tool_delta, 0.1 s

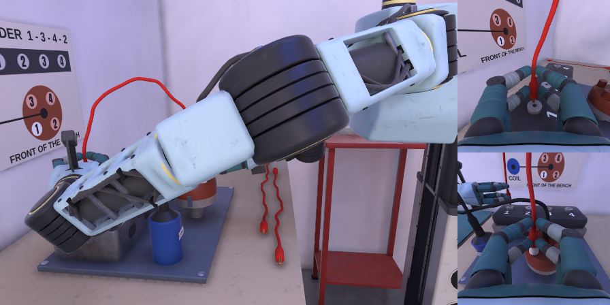R -53 200 658, -99 15 6, 6 -1 100, 2, tips 19 -8 132, 19 11 132, -19 9 129, -19 -9 129. L -277 184 568, -31 0 95, 95 0 31, 3, tips 18 9 132, 19 -10 131, -19 -12 130, -19 13 130. Base. Camera 366, -1 28 96, 100 2 0

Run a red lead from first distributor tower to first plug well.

R501499501500501500498t499500498i500497497m500501500r500497500 L499502497500500500497t500472482i500538473m500536476r500465476 B500500500
